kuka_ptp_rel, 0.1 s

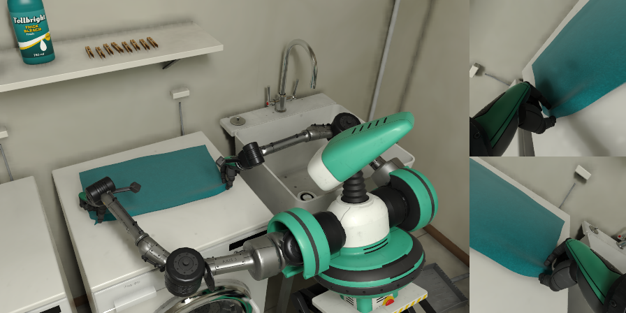R joints 133 -6 -94 85 72 -83 100, 528 197 17, 4 13 -99, 100 -7 3, 9, tips 16 29 125, 15 61 126, 6 43 74, -10 40 67, -21 39 60. L joints -26 93 61 72 94 -65 -23, 565 629 17, 3 14 -99, -100 7 -2, 7, tips 15 -31 125, 15 -62 126, 6 -43 74, -10 -40 67, -21 -39 60. Torso joints 77. Camera -478 749 996, 69 -40 -60, -48 -88 3

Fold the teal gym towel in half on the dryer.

R: PTP_REL {A1 -0.03, A2 -0.05, A3 -0.01, A4 -0.21, A5 -0.01, A6 0.05, A7 -0.14}
R: GRIP(0.5)
R: SET_thumb({thumb_x -0.4, thumb_y -1.2, thumb_z -0.4})
R: SET_index({index_x 0.1, index_y -2.3, index_z -0.4})
L: PTP_REL {A1 -0.09, A2 0.27, A3 -0.09, A4 -0.23, A5 0.18, A6 0.12, A7 -0.01}
L: GRIP(0.0)
L: SET_thumb({thumb_x -0.3, thumb_y -1.2, thumb_z 0.1})
L: SET_index({index_x 0.2, index_y 1.9, index_z 0.1})
